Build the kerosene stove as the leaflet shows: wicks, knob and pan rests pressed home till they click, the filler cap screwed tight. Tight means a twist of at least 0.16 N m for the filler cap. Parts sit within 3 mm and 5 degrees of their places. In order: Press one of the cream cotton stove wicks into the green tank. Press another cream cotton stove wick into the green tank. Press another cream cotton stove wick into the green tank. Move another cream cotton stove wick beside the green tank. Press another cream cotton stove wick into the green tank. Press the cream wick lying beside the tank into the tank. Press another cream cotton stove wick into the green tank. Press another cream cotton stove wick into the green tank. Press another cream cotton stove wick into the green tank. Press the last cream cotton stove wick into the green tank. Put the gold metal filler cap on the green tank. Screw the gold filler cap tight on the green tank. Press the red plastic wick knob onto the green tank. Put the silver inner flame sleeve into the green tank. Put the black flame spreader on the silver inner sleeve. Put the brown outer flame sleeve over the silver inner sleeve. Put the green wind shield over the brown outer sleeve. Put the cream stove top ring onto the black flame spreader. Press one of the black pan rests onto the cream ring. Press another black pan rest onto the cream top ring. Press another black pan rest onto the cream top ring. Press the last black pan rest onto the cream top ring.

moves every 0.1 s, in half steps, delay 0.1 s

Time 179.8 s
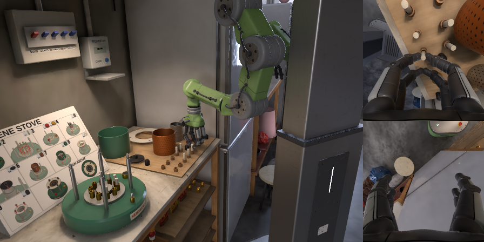C519 R620567608496600497409495458126t518426647i518574647m482574647r482426647e631530537 L511620519502600501433501574005t518509647i518489647m482494646r482506646e555558456

L498466496
L496460495
L487458483500502500500
L501500498500500500500
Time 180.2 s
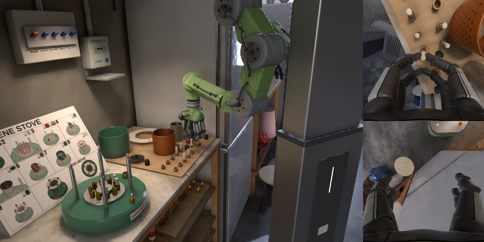C519 R620567608496600497409495458126t518426647i518574647m482574647r482426647e631530537 L509612518502600501433500574005t518509647i518489647m482494646r482506646e556556456

hold
hold
hold
hold
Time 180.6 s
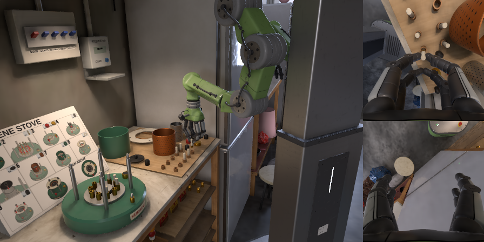C519 R620567608496600497409495458126t518426647i518574647m482574647r482426647e631530537 L510614519502600501433501574005t518509647i518489647m482494646r482506646e555556457

L499498497
L494490503
L486480508
L478472515
L471466518
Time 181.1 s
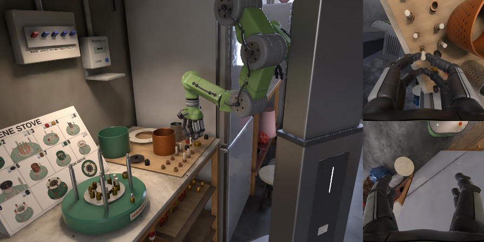C519 R620567608496600497409495458126t518426647i518574647m482574647r482426647e631530537 L508611520502600501433500574005t518509647i518489647m482494646r482506646e553556459

L461462512500502500500
L455466497
L456476477
L457486462500502500500
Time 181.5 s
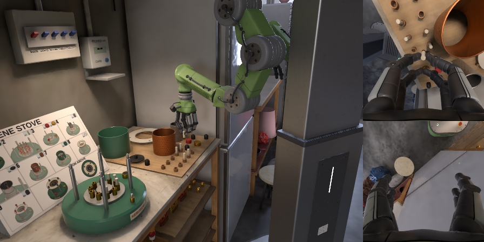C519 R620567608496600497409495458126t518426647i518574647m482574647r482426647e631530537 L500604522502600501433501574005t518509647i518489647m482494646r482506646e550554465

L459492451
L458494448499502502500
L459496451499502502500
L459494451499502502500
